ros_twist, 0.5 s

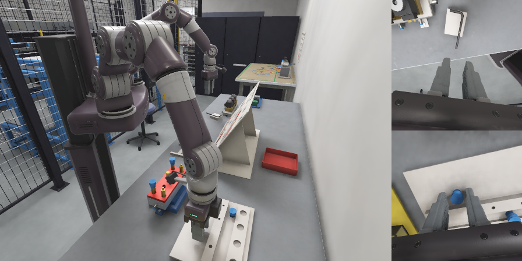R 309 -558 884, 0 0 -100, 50 86 0, 31. L 486 232 1012, 0 0 -100, -78 -63 0, 24. Base. Camera 247 -892 1353, 13 88 -47, 99 -14 0

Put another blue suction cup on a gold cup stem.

right_twist: {linear: {x: 0.001, y: 0.001, z: -0.011}, angular: {x: 0.00, y: 0.00, z: 0.00}}
right_gripper: {position: 0.000}
left_twist: {linear: {x: 0.000, y: 0.000, z: 0.000}, angular: {x: 0.00, y: 0.00, z: 0.00}}
left_gripper: {position: 0.024}
cmd_vel: {linear: {x: 0.000, y: 0.000}, angular: {z: 0.000}}
